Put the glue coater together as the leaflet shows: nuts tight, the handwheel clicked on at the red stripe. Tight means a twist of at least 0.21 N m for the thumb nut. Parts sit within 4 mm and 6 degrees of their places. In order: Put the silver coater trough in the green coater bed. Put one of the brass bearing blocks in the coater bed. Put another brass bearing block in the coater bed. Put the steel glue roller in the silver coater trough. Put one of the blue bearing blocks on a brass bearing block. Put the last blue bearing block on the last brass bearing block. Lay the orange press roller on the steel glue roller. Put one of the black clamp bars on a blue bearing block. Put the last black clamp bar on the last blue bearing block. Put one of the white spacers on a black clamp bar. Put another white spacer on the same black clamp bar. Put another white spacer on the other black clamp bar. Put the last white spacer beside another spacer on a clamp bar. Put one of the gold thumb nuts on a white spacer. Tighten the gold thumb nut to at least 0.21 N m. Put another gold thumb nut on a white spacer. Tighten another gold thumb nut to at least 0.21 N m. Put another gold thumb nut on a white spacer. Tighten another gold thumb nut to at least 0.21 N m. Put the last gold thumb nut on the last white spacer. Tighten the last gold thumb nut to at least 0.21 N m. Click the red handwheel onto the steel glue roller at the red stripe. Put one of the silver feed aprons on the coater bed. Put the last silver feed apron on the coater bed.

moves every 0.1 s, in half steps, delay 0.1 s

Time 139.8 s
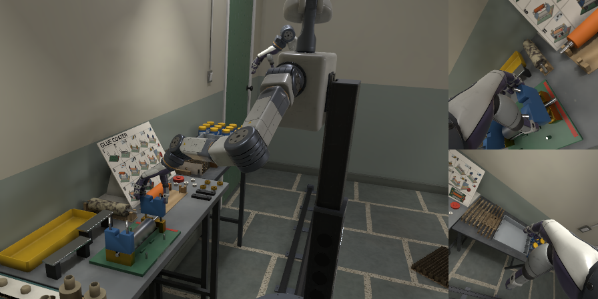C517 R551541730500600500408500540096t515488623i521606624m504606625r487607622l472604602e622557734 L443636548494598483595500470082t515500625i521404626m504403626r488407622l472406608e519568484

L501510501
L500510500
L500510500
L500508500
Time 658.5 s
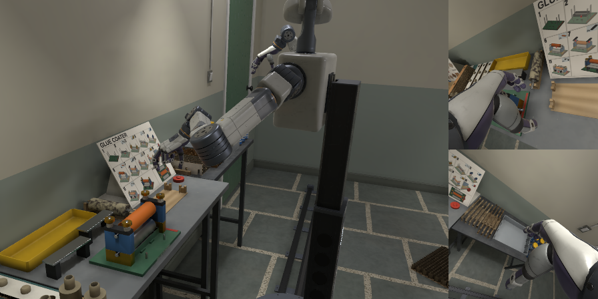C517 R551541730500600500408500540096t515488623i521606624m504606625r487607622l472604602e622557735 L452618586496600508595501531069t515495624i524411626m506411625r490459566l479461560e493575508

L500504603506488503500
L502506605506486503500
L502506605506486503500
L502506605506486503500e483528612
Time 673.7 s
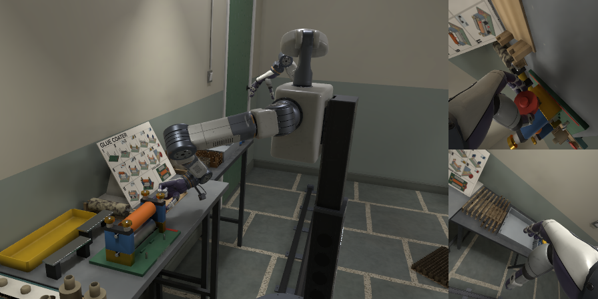C517 R551571730500600500408500540096t515488623i521606624m504606625r487607622l472604602e622587735 L447653562476525406593477470045t515483624i524422625m507422625r490457556l478458551e468581538

L500512500
L500510500
L499510501
L500512500
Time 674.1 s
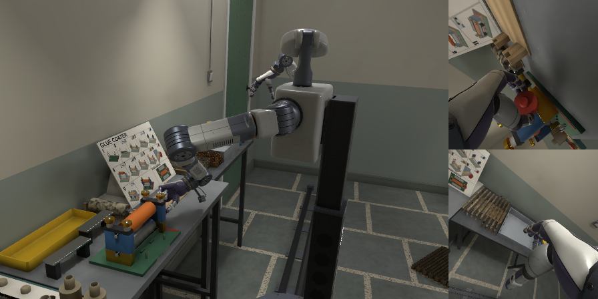C517 R551571730500600500408500540096t515488623i521606624m504606625r487607622l472604602e622587735 L447655562476525406593477470045t515483624i524422625m507422625r490457556l478458551e468582539

L500512500
L501510499
L501508499
L500508500
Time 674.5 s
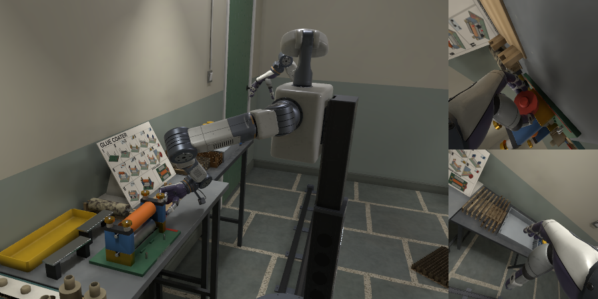C517 R551571730500600500408500540096t515488623i521606624m504606625r487607622l472604602e622587735 L447657561476525406593477470045t515483624i524422625m507422625r490457556l478458551e468584539

hold
L500502500
hold
Lt503472493i497516497
hold
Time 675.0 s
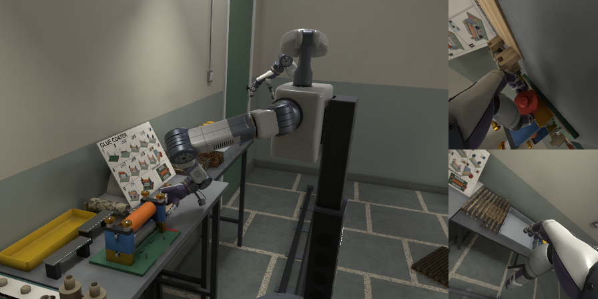C517 R551571730500600500408500540096t515488623i521606624m504606625r487607622l472604602e622587735 L447658562476525406593477470045t515483624i524422625m507422625r490457556l478458551e468584539

L500500497
hold
L499500496
L499500496
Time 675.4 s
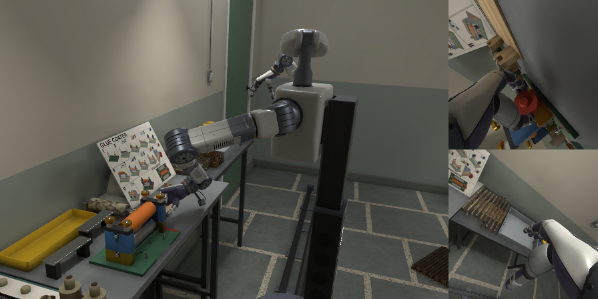C517 R551571730500600500408500540096t515488623i521606624m504606625r487607622l472604602e622587735 L447658561476525406593477470045t516483624i524422625m507422625r490457556l478458551e469584539

L497498494
L499498496t502473493i499515498m499515497
L500500494
L499500493t501475494i499514498m499513497
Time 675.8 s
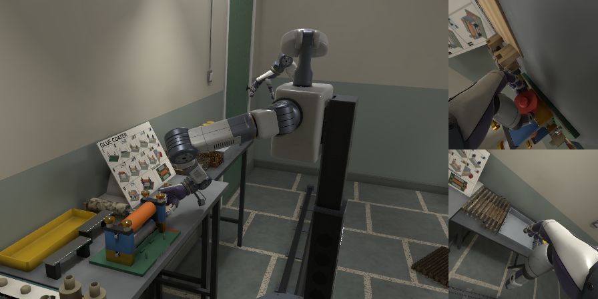C517 R551571730500600500408500540096t515488623i521606624m504606625r487607622l472604602e622587735 L447658560476525406593477470042t516481624i524424625m507424625r490457555l479458551e469584538

L497500494t501477495i499512498m499512497
L499500496t500479495i499511498m499511497
L500502494t500480496i499510498m500510497
L500502494t500481496
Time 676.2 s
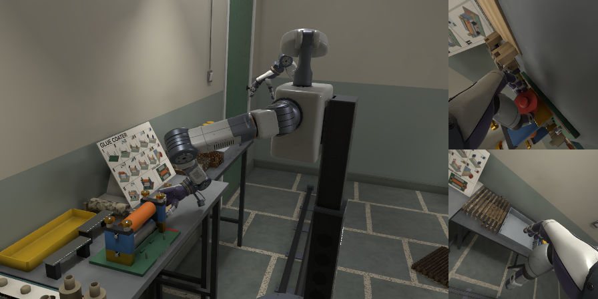C517 R551571730500600500408500540096t515488623i521606624m504606625r487607622l472604602e622587735 L446658559476525406593477470042t516481624i524424625m506424625r490457555l479458551e469584537

L499500496
L499500493t501480496
L499500493t502479496
L500500494e497494503
